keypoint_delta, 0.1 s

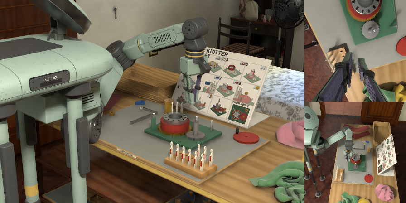R 149 546 1529, 0 100 1, 87 -1 49, 13. Base. Camera 763, 0 34 94, 100 -1 0

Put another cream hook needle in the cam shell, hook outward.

R507515460494499511502499486 B500500500
